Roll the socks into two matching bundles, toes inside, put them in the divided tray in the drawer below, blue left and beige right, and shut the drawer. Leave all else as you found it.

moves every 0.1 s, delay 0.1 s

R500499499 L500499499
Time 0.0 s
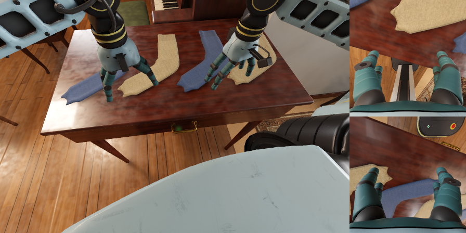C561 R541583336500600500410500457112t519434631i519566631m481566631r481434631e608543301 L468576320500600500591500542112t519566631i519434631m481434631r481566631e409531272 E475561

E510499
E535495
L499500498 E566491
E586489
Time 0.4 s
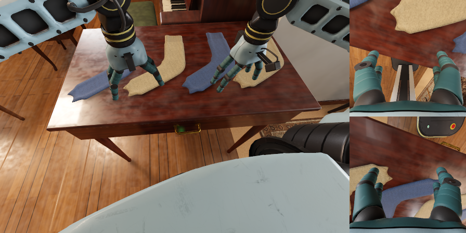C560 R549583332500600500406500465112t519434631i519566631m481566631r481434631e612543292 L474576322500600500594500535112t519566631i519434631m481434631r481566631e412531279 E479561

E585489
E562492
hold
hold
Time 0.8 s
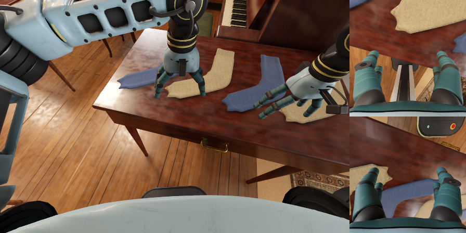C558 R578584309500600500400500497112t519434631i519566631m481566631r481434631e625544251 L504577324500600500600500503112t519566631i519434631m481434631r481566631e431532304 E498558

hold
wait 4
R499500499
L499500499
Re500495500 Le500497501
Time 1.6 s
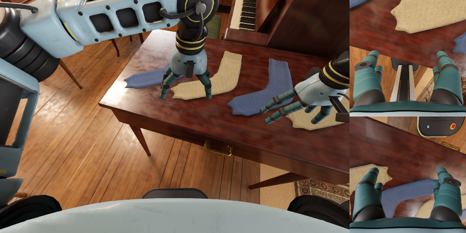C558 R580584307500600500400500500112t519434631i519566631m481566631r481434631e625544247 L506577324500600500600500500112t519566631i519434631m481434631r481566631e433532306 E500558

Re500491499 Le500495501
Re500488498 L499500499e499493501
Re500487498 Le499492501
R499500499e500485498 Le499490501
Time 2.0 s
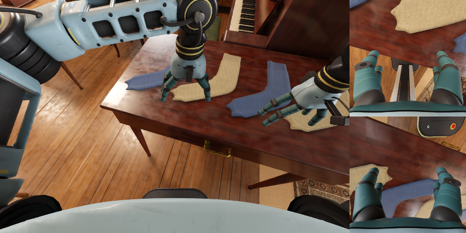C558 R580587307500600500400500500112t519434631i519566631m481566631r481434631e625545247 L506580324500600500600500500112t519566631i519434631m481434631r481566631e432534306 E500558

R499500499e500483498 Le499489502
Re500480498 Le499488502
Re500479498 Le499487502
Re500478499 L499500499e499486501
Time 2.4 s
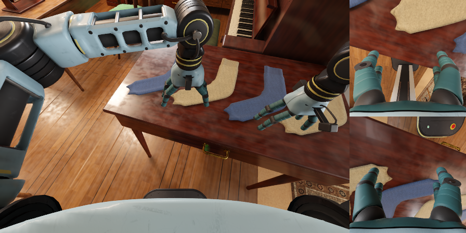C558 R580595307500600500400500500112t519434631i519566631m481566631r481434631e625547246 L506588324500600500600500500112t519566631i519434631m481434631r481566631e432538307 E500558

Re500478499 Le500487501
Re500477500 Le500487501
Re500477501 Le500486501
Re500477501 Le500486501
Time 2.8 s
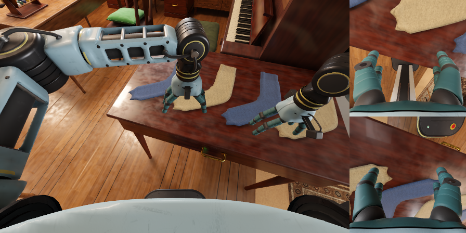C558 R580604307500600499400500500112t519434631i519566631m481566631r481434631e625548246 L506597324500600500600500500112t519566631i519434631m481434631r481566631e432542307 E500558

Re500477502 L499499499e500487501
Re500477503 Le501487501
Re500477504 Le501486500
Re499477504 Le501487500
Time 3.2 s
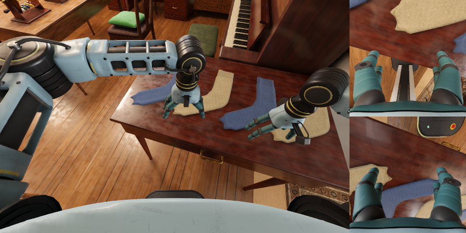C558 R580613307500600499400500500112t519434631i519566631m481566631r481434631e625549246 L506605324500600500600500500112t519566631i519434631m481434631r481566631e432546307 E500558

R499498499e499480504 Le501488500
Re500484504 L499499499e501491500
Re500488503 Le501493500
Re500490503 Le501495500
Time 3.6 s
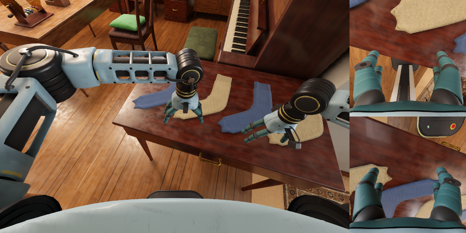C558 R580620307500600500400500500112t519434631i519566631m481566631r481434631e625548248 L506613324500600500600500500112t519566631i519434631m481434631r481566631e432549307 E500558

R499498499 L499498499
hold
hold
L499499499
hold
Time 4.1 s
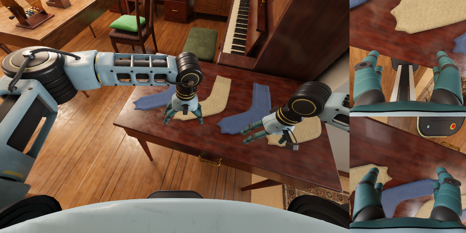C558 R580622307500600500400500500112t519434631i519566631m481566631r481434631e625548248 L506614324500600500600500500112t519566631i519434631m481434631r481566631e432549307 E500558

hold
B503498496
B512493485
B524486471
B535480457
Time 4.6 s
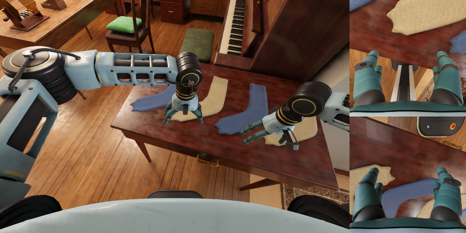C557 R580621308500600500400500500112t519434631i519566631m481566631r481434631e625548250 L507614325500600500600500500112t519566631i519434631m481434631r481566631e432549307 E500558

B543474447
B547471442
B547471442
B543474447
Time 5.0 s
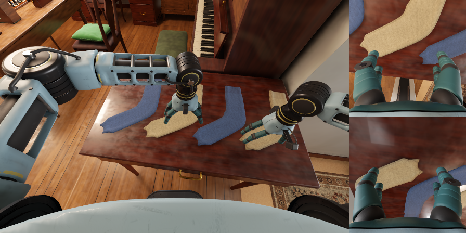C558 R580622307500600499400500500112t519434631i519566631m481566631r481434631e623548248 L506615324500600499600500500112t519566631i519434631m481434631r481566631e429549302 E500558

B536479455
B526485468
B513492483
hold
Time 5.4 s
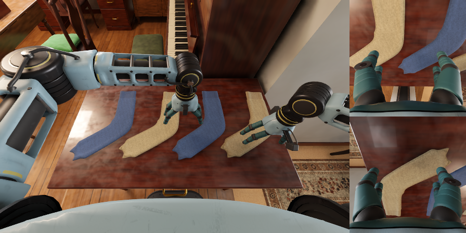C558 R579622306500600500400500500112t519434631i519566631m481566631r481434631e623548246 L506614323499600500600501500112t519566631i519434631m481434631r481566631e430549305 E500558

hold
hold
hold
hold
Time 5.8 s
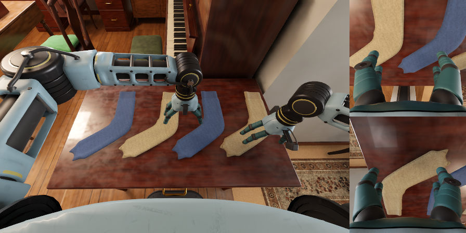C558 R580621307500600500400500500112t519434631i519566631m481566631r481434631e626548249 L506614324500600500600500500112t519566631i519434631m481434631r481566631e432549308 E500558

hold
hold
hold
hold
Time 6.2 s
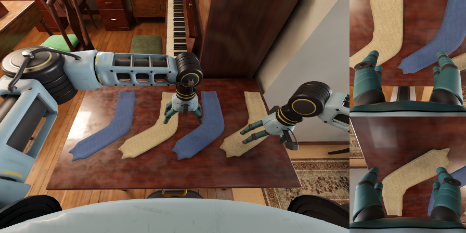C558 R580621307500600500400500500112t519434631i519566631m481566631r481434631e625548248 L506614324500600500600500500112t519566631i519434631m481434631r481566631e432549307 E500558

hold
R498499501500499500500t500501500i500499500m500499500r500501500 L499500499t500499500i500501500m500501500r500499500
R493499510500492500500t500512500i500488500m500488500r500512500 L499501494500497500500t500488500i500512500m500512500r500488500
R487498521500484500500 L498501490500493500500
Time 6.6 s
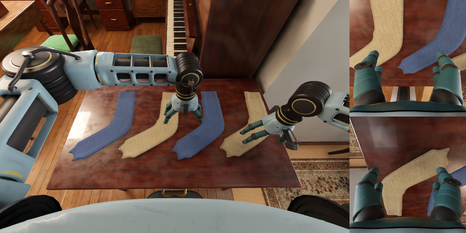C558 R579621307500600500400500499112t519435631i519565631m481565631r481435631e625548248 L506614324500600500600500500112t519565631i519435631m481435631r481565631e432549307 E500558

R483498529500479500500t500511500i500489500m500489500r500511500 L498502487500491500500t500489500i500511500m500511500r500489500
R481498533500477500500t500511499i500490499m500490499r500510499 L498503487500490500500t500489500i500511500m500511500r500489500
R480498533501477500500t500511500i500489500m500489500r500511500 L498503486500490500500t500489500i500511500m500511500r500489500
R480498532501477500500t500511500i500489500m500489500r500511500 L498502485500490500500t500489500i500511500m500511500r500489500
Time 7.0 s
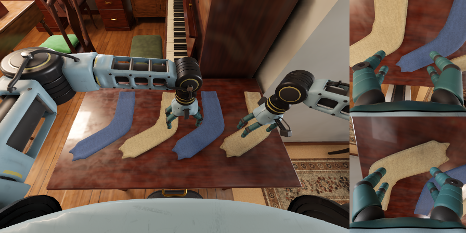C558 R574621317500600499403500474083t519451631i519550631m481550631r481450631e622546260 L506615320500600500599500511084t519549631i519449632m481449632r481551631e431550307 E500558

R480497532501477500500t500512500i500489500m500489500r500511500 L498502485500491500500t500489500i500511500m500511500r500489500
R481497532501477500500t500512500i500489500m500489500r500511500 L499502485500491500500t500489500i500511500m500511500r500489500
R481498533501477500500t500505500i500490500m500490500r500510500e480494533 L499503486500490500500t500496500i500511500m500511500r500489500
R481498533501476500500t500504500i500495500m500495500r500505500 L499503486500490499500t500495500i500504500m500504500r500496500
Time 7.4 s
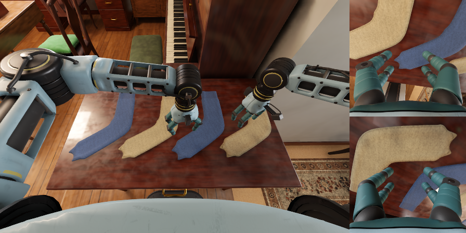C558 R568621329500600499414500448056t519465631i519538631m481538631r481462631e617544273 L506616315500600500597500522057t519536631i519462632m481462632r481538632e431550307 E500558

R481497533501476500500t500501500i500499500m500499500r500501500 L498503486500490499500t500499500
R480497532501477500500t500506499i500494499m500494499r500506499 L498504486500491500500t500493499i500508499m500508499r500492499
R480497532501477500500t500501500i500499500m500499500r500501500 L498505486499491500500t500499499i500501499m500501499r500499499
R481498532501477500500t500505499i500491499m500491499r500509499 L498507486499491500500t500493499i500510498m500510498r500490498
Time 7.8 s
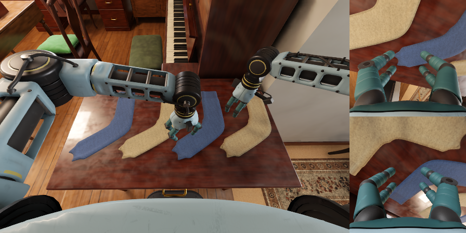C558 R561620341500600499433499426047t519469631i519533631m481533631r481467631e609543284 L506618310500600500594500534047t519531631i519468631m481468631r481532631e430551307 E500558

R481498532501477500500t500498500i500501500m500501500r500499500 L498507486500491500500t500501500i500499500m500499500r500501500
R481498533501477501500i500501500m500501500r500499500 L498507487500491500500
R481500533501477501500e469502523 L498506486500491500500
R480503533502476500500 L499506486500491500500
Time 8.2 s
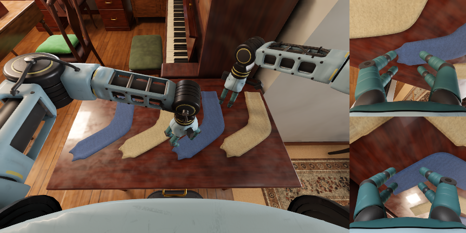C558 R555620353500600499456499410047t519468631i519531631m481531631r481469631e600544292 L505620306500600500590500544045t519531631i519469631m481469631r481531631e430552307 E500558

R480506534502477500500 L499508487500491500500
R479509535501477500500 L499511487500492500500
R479517537501477500500 L498516488500493500500
R479523537502478500500 L498519489500494500500
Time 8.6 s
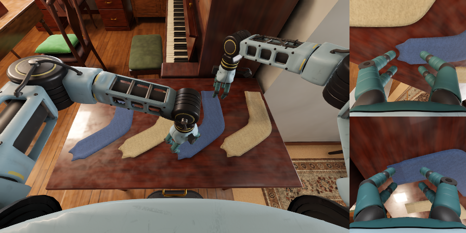C558 R548622365500600499483499401048t519468631i519532631m481532631r481468631e587546300 L505623302500600500585500553047t519532631i519468631m481468631r481532631e430554307 E500558

R485520526502485500500 L499515492
R492511512502492499500
hold
hold
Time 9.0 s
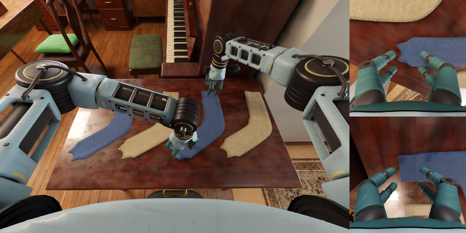C558 R543628373500600499500499400048t519468631i519532631m481532631r481468631e573553305 L505628299500600500582500557047t519532631i519468631m481468631r481532631e431556306 E500558

hold
L499500499
hold
hold
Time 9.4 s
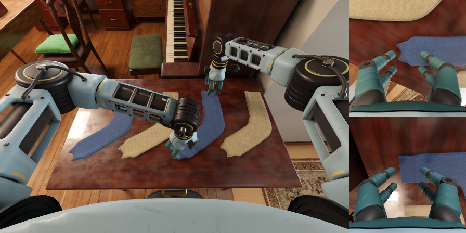C558 R543628374500600500501500400048t519468631i519532631m481532631r481468631e572553305 L505628299500600500582500557047t519532631i519468631m481468631r481532631e431557306 E500558

R500498498
hold
hold
R499499498
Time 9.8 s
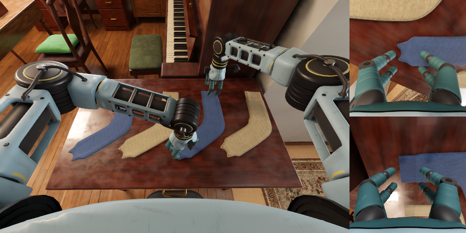C558 R543628373500600500501500400048t519468631i519532631m481532631r481468631e573553305 L505628299500600500582500557047t519532631i519468631m481468631r481532631e431557306 E500558

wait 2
R499508498 L499508500
R499516497 L499516501
R498521497 L499521501
R499520497 L499520501
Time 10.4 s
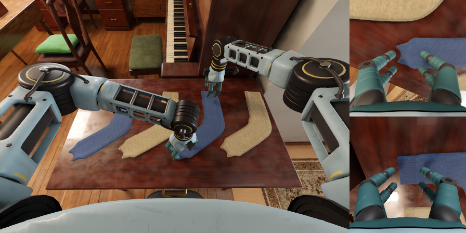C558 R543631373500600500500500400048t519468631i519532631m481532631r481468631e572554305 L505631300500600500582500557047t519532631i519468631m481468631r481532631e431558306 E500558

R499517497 L498518500
R499514497 L499514500
L499509499
hold
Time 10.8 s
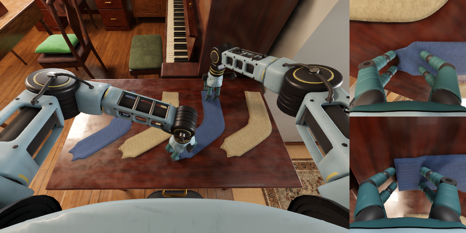C558 R543637373500600500501500400048t519468631i519532631m481532631r481468631e571558305 L505637300500600500582500557047t519531631i519468631m481468631r481532631e432561305 E500558

hold
R500503499
Lt500501501
hold
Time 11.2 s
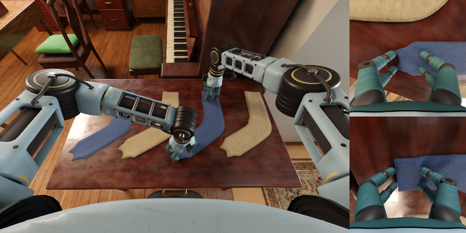C558 R543637373500600500501500400048t519468631i519532631m481532631r481468631e570558305 L505637300500600501582499557047t519532631i519468631m481468631r481532631e431561306 E500558

R499502499t500505500i500496500m500496500r500505500 Lt500496500i500505500m500505500r500495500
R499501498 L501502501t500495500
R499500496i500495500m500495500r500505500 L502501502m500505500
R500500495t500505500r500505500e505495499 L503500502t500495500i500505500m500505500r500495500
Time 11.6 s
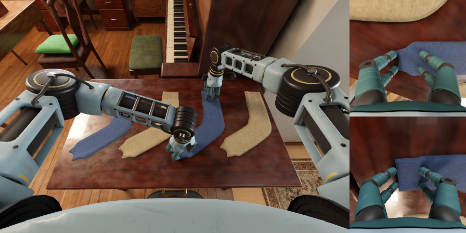C558 R543637373500600500501500400042t519472631i519530631m481530631r481471631e570559306 L505637301500600501582499557041t519529631i519471631m481472631r481529631e431561306 E500558

R500500495i500496500m500496500r500505500 L503500502t500495500i500505500m500505500r500496500
R500500495t500504500i500496500m500496500r500505500 L503501502t500495500i500505500m500505500r500496500
R500500494t500504500i500496500m500496500r500505500 L503501502t500495500i500505500m500505500r500496500
R500500494t500504500i500496500m500496500r500505500 L503501502t500496500i500505500m500505500r500496500
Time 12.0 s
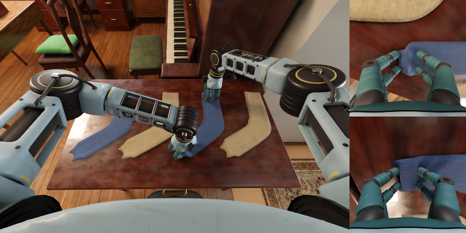C558 R543638371500600500501500400033t519476631i519525631m481525631r481477631e572558305 L506638301500600500582500557031t519523631i519476631m481477631r481524631e433562306 E500558

R500500494t500504500i500496500m500496500r500505500 L503501502t500496500i500505500m500505500r500496500
R500500494t500504500i500496501m500496501r500505500 L503501502t500496500i500505500m500505500r500497500
R499500494t500504500i500497501m500497501r500505500 L503501502t500496501i500505500m500505500r500497501
R499500494t500504500i500497501m500497501r500505500 L503500502t500496501i500505500m500505500r500497501
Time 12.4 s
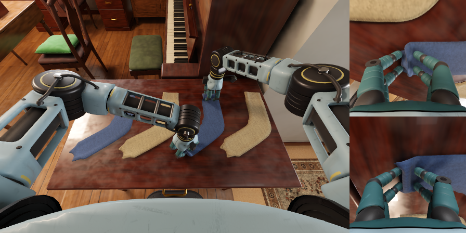C558 R543638370500600500500500400022t519481631i519519631m481519631r481482631e574557305 L508638302500600500582500557020t519518630i519482631m481483631r481519630e434562306 E500558

R500500494t500504500i500496500m500496500r500505500 L503500502t500496501i500505500m500505500r500497501
R500501494t500504500i500496500m500496500r500505500 L503501502t500495500i500505500m500505500r500496500
R500501494t500504500i500496500m500496500r500505500 L503501502t500495500i500505500m500505500r500496500
Rt500504500i500496500m500496500r500505500 Lt500495500i500505500m500505500r500496500
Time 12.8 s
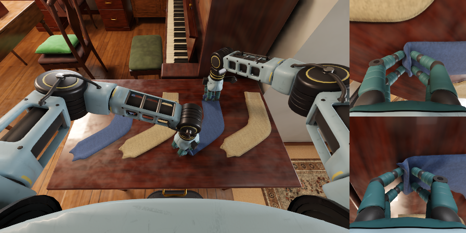C558 R543638368500600500500500400012t519486631i519514630m481514630r481488631e576557304 L509638303500600500582500557008t518512631i519487631m481488631r481514631e435562306 E500558

R500500497t500504500i500497501m500497501r500505500 Lt500496500i500505500m500505500r500496501
Rt500504500i500497501m500497501r500505500 Lt500495500i500505500m500505500r500496501
R500499499t500504500i500496501m500496501r500505500 L499499499t500495500i500506500m500506500r500496500
R500491499t500505500i500495500m500495500r500506500 L499492499t500498500m500506500r500495500
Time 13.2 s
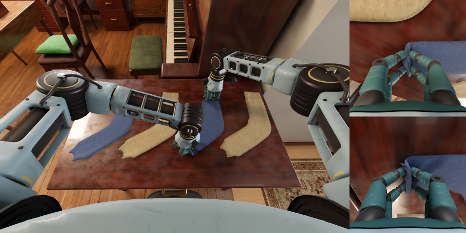C558 R543638367500600500500500400004t519491631i519511631m481511631r481492632e577556304 L509638304500600500582500557002t518508632i519490632m481492632r481511631e436562306 E500558

R500480499t500505500i500494500m500494500r500507499 L499481499t500500499i500503499m500507499r500494499
R500467499t500506500i500493499m500493499 L499468499m500507498r500493499
R500456498t500507499i500492499m500497499r500505498 L499457498t500497499i500505498m500505498r500496499
R499448498t500508497i500488495m500488495r500514494e508474499 L499449498t500488495i500518492m500519490r500483492
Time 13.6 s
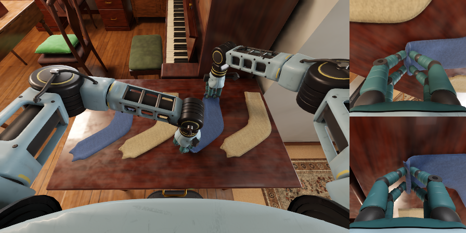C558 R543631367500600500500500400001t519493633i519510633m481510633r481493633e579553303 L509630303500600500582500557002t518509632i519491632m481493633r481510633e435559306 E500558

R499447498t500517490i500473485m500473485r500528484e505473498 L499447499t500479489i500530482m500531480r500470482
R500461499t500526483i500462473m500462474r500539472 L499461499t500473483i500538472m500539469r500462472e498480502
R500479499t500527482i500460470m500460471r500541469 Li500538472m500539470
hold
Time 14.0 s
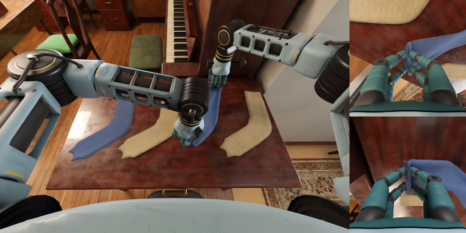C558 R543614367500600501500501400000t519493632i519509633m481509633r481494633e582544303 L509614303500600501582500557000t518508632i519492632m481493633r481509632e433550307 E500558

hold
Ri500461471
hold
hold
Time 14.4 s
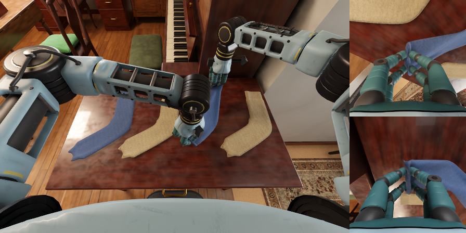C558 R543613367500600500500500400000t519493632i519508633m481509633r481494633e582543302 L509613303500600500582500557000t518508632i519492632m481493633r481509632e433549307 E500558

hold
L499499498
hold
hold
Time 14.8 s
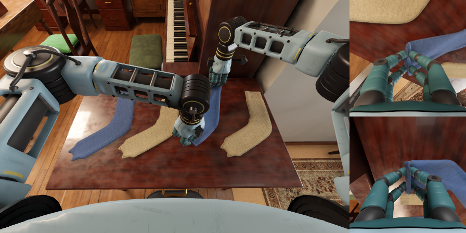C558 R543613367500600500500500400000t518494632i519508633m481509633r481494633e582543302 L509613303500600500582500557000t518508632i519492632m481493633r481509632e433549307 E500558

R499499499
hold
hold
hold
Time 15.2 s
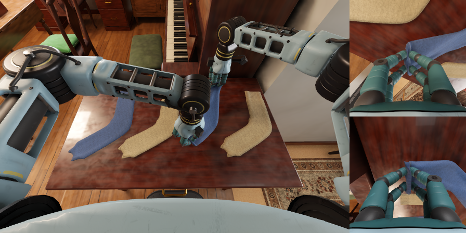C558 R543613367500600500501500400000t518494632i519508633m481509633r481494633e582543302 L509613303500600500582500557000t518508632i519492632m481493633r481509632e433549307 E500558

B500503500
B500513500
B499527501
B499540501
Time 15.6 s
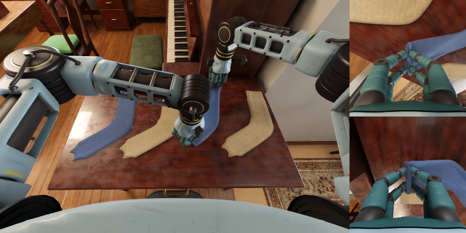C558 R542613367500600500501500400000t518493632i519508632m481509633r481494633e581543303 L508613303499600500582501557000t518508632i519492632m481493633r481509632e433549307 E500558

B499551501
L497500499500500499500 B498557501
B498557501
B499553501
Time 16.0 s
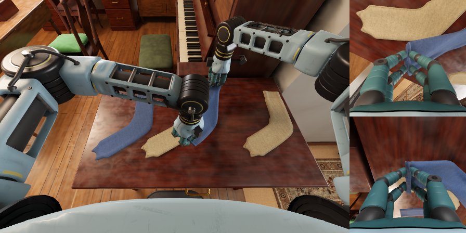C558 R542613367501600500501500400000t518493632i519508632m481509633r481494633e585543303 L509613303500600500582500557000t518508632i519492632m481493633r481509632e437549307 E500558

B499546501
B499535501
B499521501
hold
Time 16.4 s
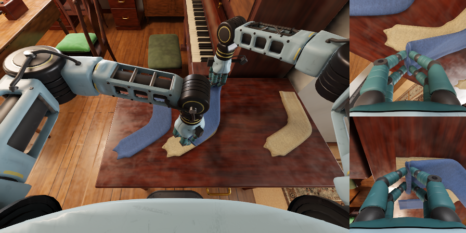C558 R543613367501600500500500400000t518494632i519509633m481509633r481494633e585543302 L510613303501600500582500557000t518508632i519492632m481493633r481509632e436549307 E500558

R505500498500500501500
hold
hold
R496499499 L496499499
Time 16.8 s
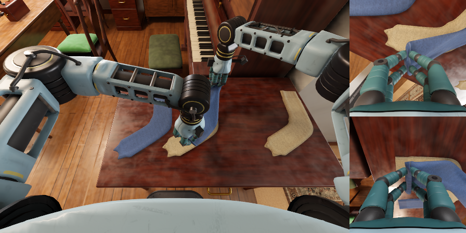C558 R542613367500600500500500400000t518494631i519509633m481509633r481494633e581543302 L509613303500600500582500557000t518508632i519492632m481493633r481509632e432549307 E500558

hold
hold
hold
hold
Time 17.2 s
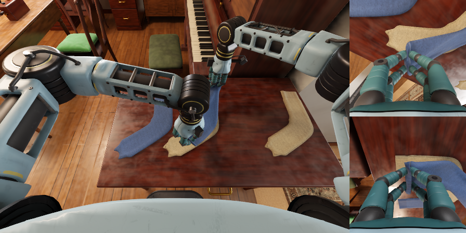C558 R543613367500600500500500400000t518494631i519509633m481509633r481494633e582543303 L509613303500600500582500557000t518508632i519492632m481493633r481509632e433549307 E500558

hold
hold
hold
R479499496503500502500 L478500494
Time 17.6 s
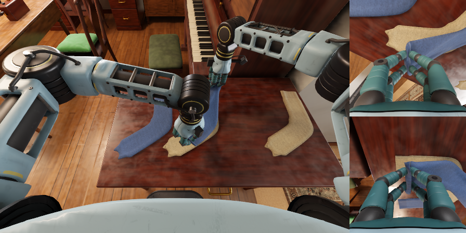C558 R543613367500600500500500400000t518494631i519509633m481509633r481494633e582543303 L509613303500600500582500557000t518508632i519492632m481493633r481509632e433549307 E500558

R458499493506499504500 L456500490499499500500
R442499491508499505500 L439499487
R437499490508499505500e482498505 L434499485498499501500
R438499490509499506500 L434500485498499502500
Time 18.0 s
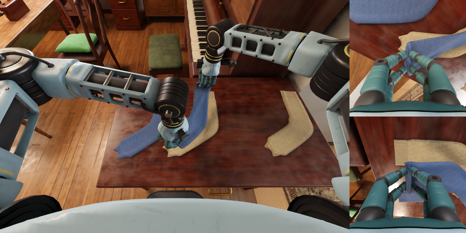C558 R529613365496600506501507400000t518494631i519509633m481509633r481494633e580543303 L494613300501600500582500557000t518508632i519492632m481493633r481509632e421549305 E500558

R440500490508499506500 L437502485
R446504492508499506500 L443505487
R451508493507499505500 L450509490499499501500
R460514496505500504500e477509504 L460516494500499501500
